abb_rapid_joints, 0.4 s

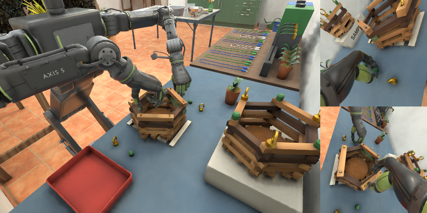R joints 94 39 -86 104 91 -59 6, 475 -47 150, 0 -1 -100, 49 87 -1, 35, tips 15 22 125, 24 71 125, 6 71 125, -10 40 66, -21 39 60. L joints 91 68 -107 119 71 -40 20, 441 216 25, -1 -1 -100, -78 63 0, 10, tips 16 -34 124, 24 -59 126, 6 -58 125, -10 -43 56, -22 -41 51. Torso joints 390. Base. Camera 758 -377 482, -46 64 -62, 83 56 -3
T_ROB_R: MoveAbsJ [93.7,38.7,-85.7,104.4,90.7,-59.4,5.9], vmax, fine, tool0;
T_ROB_R: g_MoveTo 34.5;
T_ROB_R: Set_thumb [14.8,21.8,124.6];
T_ROB_R: Set_index [23.8,71.4,125.2];
T_ROB_R: Set_middle [6.1,71.2,124.9];
T_ROB_R: Set_ring [-9.6,40.0,65.6];
T_ROB_R: Set_little [-20.7,39.4,59.6];
T_ROB_L: MoveAbsJ [91.5,67.6,-107.5,118.8,71.1,-39.9,19.5], vmax, fine, tool0;
T_ROB_L: g_MoveTo 9.5;
T_ROB_L: Set_thumb [15.7,-34.2,124.1];
T_ROB_L: Set_index [24.1,-59.5,125.6];
T_ROB_L: Set_middle [6.4,-57.9,125.2];
T_ROB_L: Set_ring [-10.2,-42.8,55.6];
T_ROB_L: Set_little [-21.6,-41.4,51.1];
Set_torso [390.5];
Set_base [0.0,0.0,0.0];

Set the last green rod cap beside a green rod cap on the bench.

T_ROB_R: MoveAbsJ [93.5,38.7,-85.8,104.5,90.6,-59.3,6.0], vmax, fine, tool0;
T_ROB_R: g_MoveTo 35.1;
T_ROB_R: Set_thumb [14.7,21.9,124.7];
T_ROB_R: Set_index [23.8,71.4,125.7];
T_ROB_R: Set_middle [6.1,71.4,124.9];
T_ROB_R: Set_ring [-9.7,40.1,65.6];
T_ROB_R: Set_little [-21.1,38.6,58.9];
T_ROB_L: MoveAbsJ [91.6,67.0,-109.8,118.3,69.3,-38.0,20.8], vmax, fine, tool0;
T_ROB_L: g_MoveTo 0.0;
T_ROB_L: Set_thumb [17.1,-44.0,121.2];
T_ROB_L: Set_index [22.7,-53.9,124.4];
T_ROB_L: Set_middle [6.2,-54.0,124.1];
T_ROB_L: Set_ring [-10.6,-42.3,55.9];
T_ROB_L: Set_little [-21.2,-41.3,51.2];
Set_torso [391.6];
